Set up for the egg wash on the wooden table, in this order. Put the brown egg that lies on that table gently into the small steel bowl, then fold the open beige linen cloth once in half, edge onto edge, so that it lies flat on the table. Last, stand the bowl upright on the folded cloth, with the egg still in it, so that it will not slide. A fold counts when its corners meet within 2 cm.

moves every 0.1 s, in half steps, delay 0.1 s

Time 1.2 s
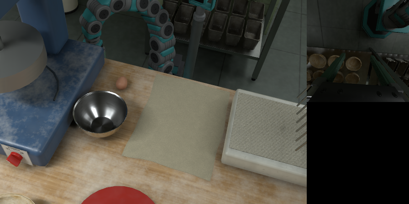C551 R445792545500600500596500472080e493725579

hold
R500494500
R500484500e500484500
R500470500e500468500
R500456500e500458500
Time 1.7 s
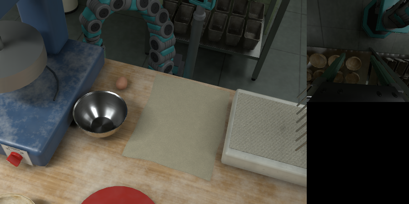C551 R445789545500600500596500472080e493723579

R500446500e499456498
R500452500e499458498
R500462500e500460500
R500462500e500460500
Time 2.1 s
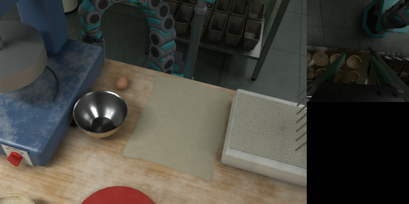C551 R445779545500600500596500472080e493714579

R499458498e500460500
R499460498e500460500
R500462500e500460500
R500464500e500462500
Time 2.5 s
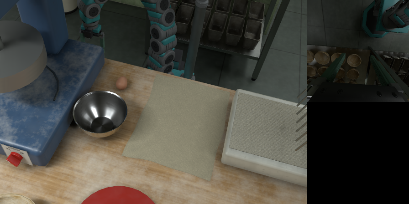C551 R445770545500600500596500472080e493705579

R500472500e499464503
hold
hold
hold
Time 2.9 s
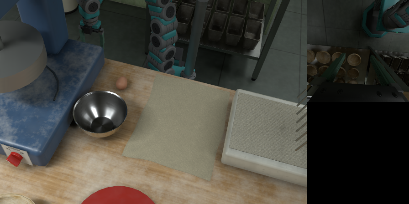C551 R445765545500600500596500472080e493698579

hold
hold
R501492502498494501488
R503484508498486504500
R504474514494472509500
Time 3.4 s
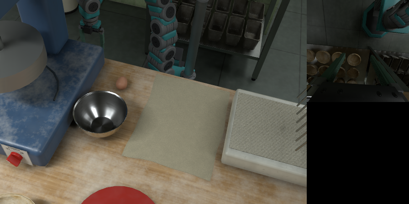C551 R445765545500600499596500473080e494698580

R506462517491460513500
R510450515491450515500
R513444509493442519500
R518440498494438520500
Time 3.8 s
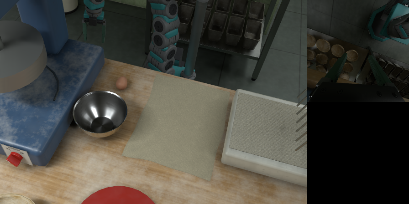C551 R446757549492599492600508502068e499697589

R524438485495438522500
R526440470497440525500
R528440459500440526500
R531440452500440526500
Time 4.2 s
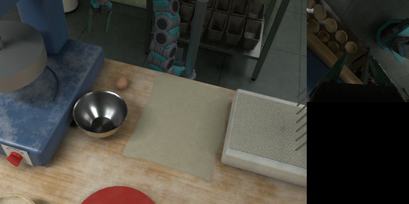C551 R451743546480596482585526546068e506696597

R533442447501442528500
R537446442501442528500
R541450437503440527500
R546456434507440526500
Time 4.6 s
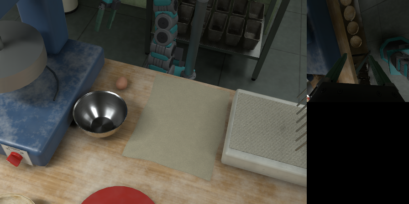C551 R459730535470591472549540578068e511693597

R550464429509440525500
R553472422509442525500
R556476420510442524500
R559484418515442524500
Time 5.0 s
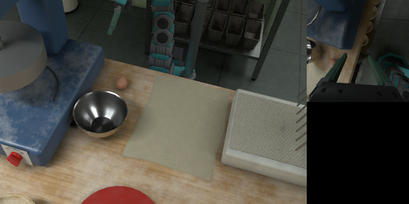C551 R470721519467587463500539592068e514691591

R563490416516442525500
R565496415516444525500
R564500417518446524500
R558502426516452521500
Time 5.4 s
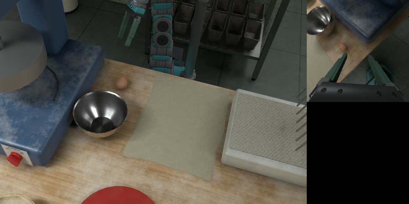C551 R484718501467585460454523586068e518689579

R546502438513460518500
R530500458507472512500
R519500474504482507500
R506498491
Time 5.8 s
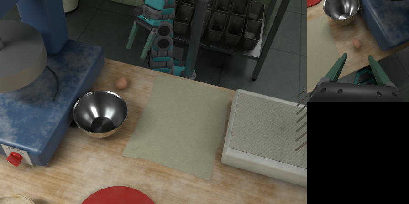C551 R495719487467585459428506569068e522689567

hold
hold
R498500501
hold
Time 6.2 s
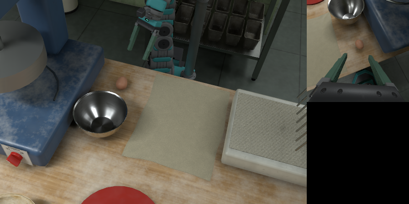C551 R496719486468585459426504567068e522689566

hold
R497498502
hold
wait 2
R491504494502498499500
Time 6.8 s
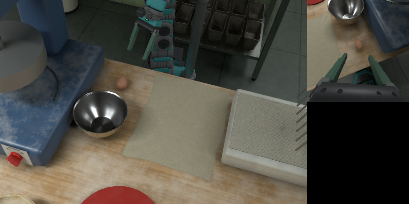C551 R496719486468585459426504567068e522689566

R483510487503494498500
R470518474505490497500
R459526464507486496500
R455532458508484497500
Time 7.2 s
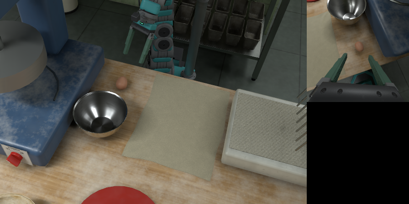C551 R491721482472587460422504562068e518689563

R456530459508486497500
R468520471505490497500
R479512485502494499500
R490504495500496500500
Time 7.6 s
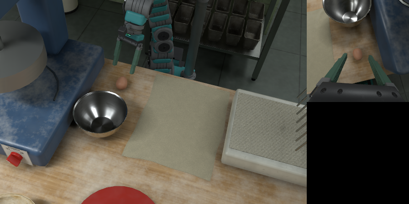C551 R483727474478590462416503555068e510691553

hold
hold
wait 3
R501498502
hold
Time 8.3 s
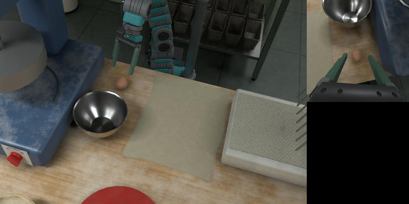C551 R482728474479590462416503554068e509692552

hold
hold
R497510499504500500500
R498524497508500497500
R497542495511500495500
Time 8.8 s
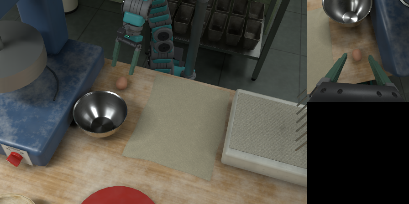C551 R482728474479590463416502554068e509692552

R494552494513500494500
R494552494511500495500
R497546495510500496500
R496536498
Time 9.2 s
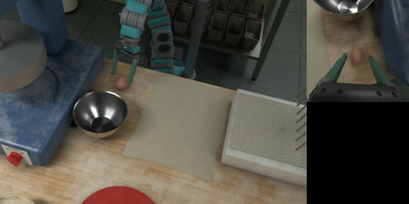C551 R482739472482594471416500554068e506694547

R496526498503500498500
R497510499
hold
hold
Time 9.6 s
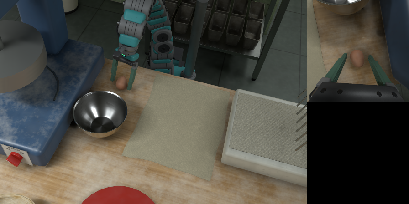C551 R481745471483595475416500554068e505696545

hold
hold
R499500503500500500494
hold
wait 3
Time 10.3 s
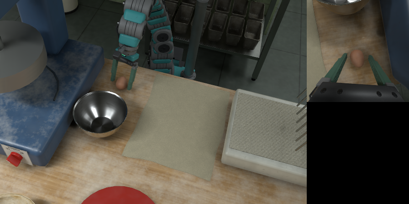C551 R481745471483595475416500554068e504696545

R498498501500500500494
hold
R500498500498500501494
hold
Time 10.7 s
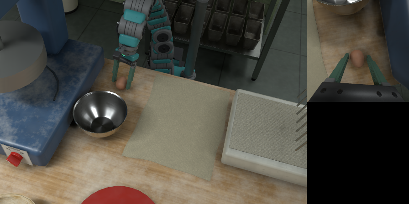C551 R481745471483595475416500554056e505696545

R499500503500500500494
hold
R498500501499500498494
hold
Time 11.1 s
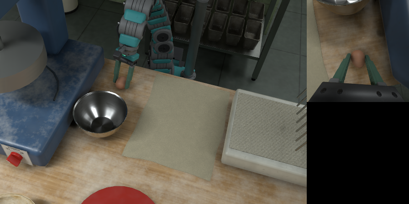C551 R481745471483595474416499554044e505696545

R499498503500500500494
hold
hold
R498500501
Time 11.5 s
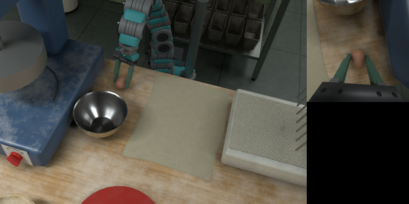C551 R481745471483595474416500554043e504696546

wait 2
R498486501498500501500
R498472501494500501500
R500448500489500505500
R498428497484502508500
R495420477479504508500
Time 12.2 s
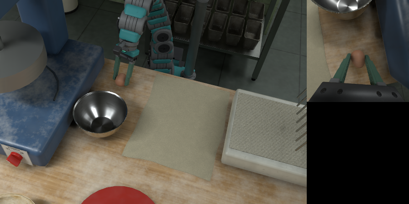C551 R481739471482594470416501554043e506694547

R488418455477506505500
R480432427474510504500
R477450406474516504500
R474468394476518503500
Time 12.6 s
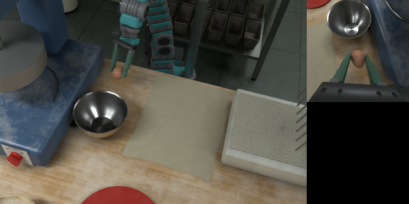C551 R479722461476587456418507557043e510693540

R472486392479518504500
R473502404483516503500
R475510423488514500500
R481510448493510500500e500526443
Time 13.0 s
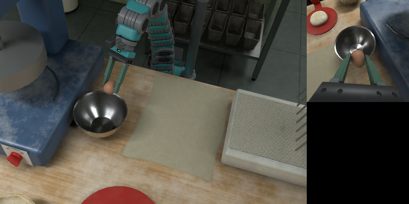C551 R474718439469580448426514566043e513700519

R490510469e498516466
R495504489e498508485
Re499504494
hold
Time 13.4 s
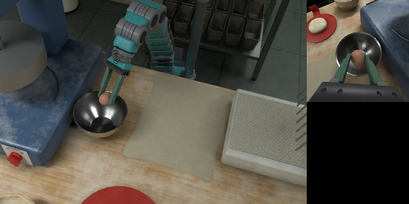C551 R471720430467578447429516569043e513704510

hold
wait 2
R494506499501502497500e493500497
R492518495501502494500e486500500
R487538491504500491500e477506498
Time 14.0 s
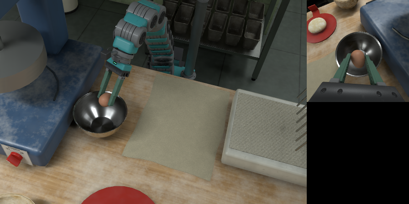C551 R471722430467579448430517569043e512704509

R484550486504500488500e472514489
R483556485507502489500e474518481
R485554488508502490500e477518479
R491546494507500493500e484514482
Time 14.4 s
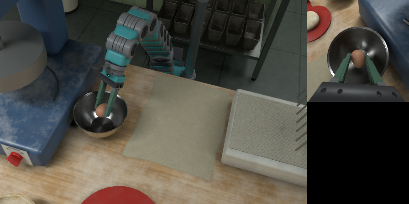C551 R467733426473583452432519571043e507706507

R493538497508500495500e485512483
R497530499508500495500
R498526501508500495500
R501518502507500496500
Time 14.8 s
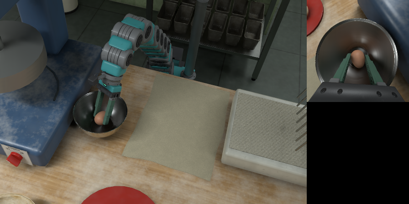C551 R466742425477588458433517572043e503709504

R499510503506500499500
R498504504
hold
hold
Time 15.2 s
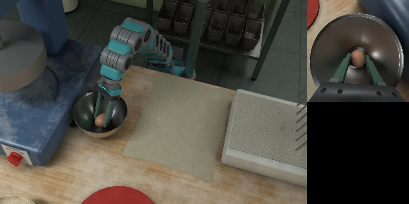C551 R467744425478589461433515573043e503711500

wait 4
R498498504
hold
hold
hold
R499498503500500500510
hold
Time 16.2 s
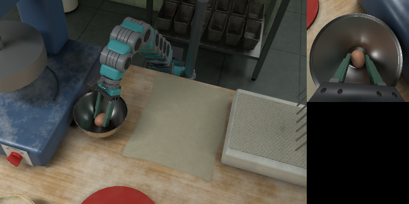C551 R466744425478589461433515573043e503711500

hold
hold
hold
hold
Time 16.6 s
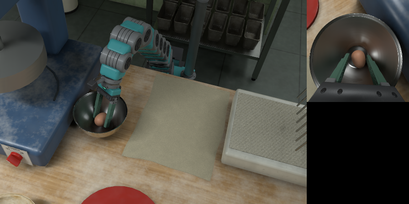C551 R466744425478589461433515573053e503711500

hold
hold
hold
hold
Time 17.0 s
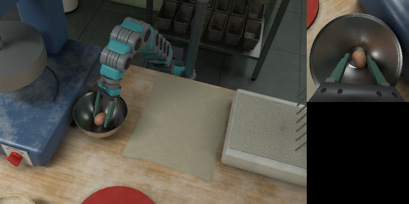C551 R466744425478589461433515573053e503711500

R500486504496500500500
R501472506492500503500
R505454511489500505500
R507440515484500505500
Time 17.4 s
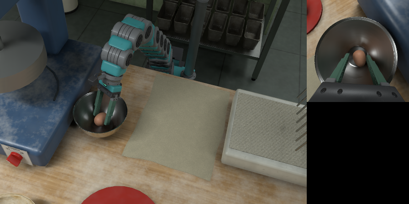C551 R467740426476587457433517572053e503710503

R510424520483500506500
R518418529483498506500
R545430533486488509500
R570448541496478512500
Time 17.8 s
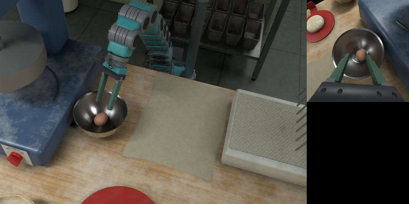C551 R471724431473580446431522568053e507703513

R589474541501472513500
R601496536509468514500
R604502538511466514500
R601504533510466512500
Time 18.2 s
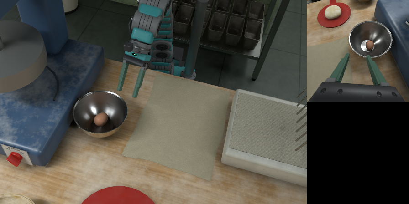C551 R492720439476579443415512552053e516695529

R592500534509470511500
R576502528508474509500
R552500519506482506500
R530500514504488502500
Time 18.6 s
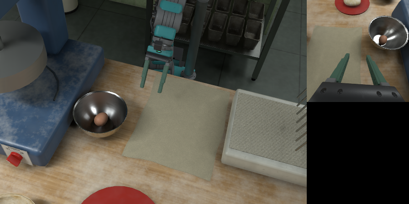C551 R511721445481580443406501533053e525693538

R514500508
hold
hold
hold
